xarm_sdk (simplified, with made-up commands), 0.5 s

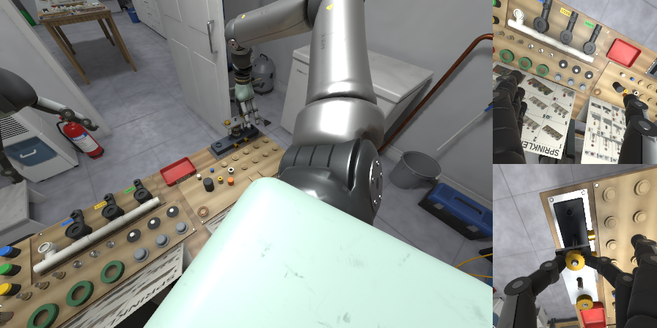R 464 -614 138, 0 0 -100, -90 44 0, 20, tips 0 -19 144, 23 78 145, 0 18 146, -23 86 142. L 557 -68 363, 0 0 -100, 0 -100 0, 126, tips 0 76 145, 23 -74 147, 0 -74 147, -23 -74 147. Camera 96 -67 623, 33 -52 -79, -84 -54 0
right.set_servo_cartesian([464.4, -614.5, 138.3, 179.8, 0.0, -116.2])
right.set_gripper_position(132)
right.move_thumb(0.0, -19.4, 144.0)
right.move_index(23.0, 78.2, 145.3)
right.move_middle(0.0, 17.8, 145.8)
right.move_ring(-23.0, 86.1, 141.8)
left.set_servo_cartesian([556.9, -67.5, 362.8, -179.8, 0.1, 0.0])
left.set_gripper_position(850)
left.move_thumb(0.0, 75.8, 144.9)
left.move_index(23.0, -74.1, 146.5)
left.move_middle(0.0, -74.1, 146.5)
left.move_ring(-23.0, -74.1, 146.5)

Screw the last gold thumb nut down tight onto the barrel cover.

right.set_servo_cartesian([464.0, -614.3, 138.9, 179.9, 0.5, -122.2])
right.set_gripper_position(32)
right.move_thumb(0.0, 3.4, 133.1)
right.move_index(23.0, 77.8, 145.4)
right.move_middle(0.0, -17.0, 126.9)
right.move_ring(-23.0, 85.9, 141.9)
left.set_servo_cartesian([556.7, -67.4, 363.0, -179.8, 0.1, -0.1])
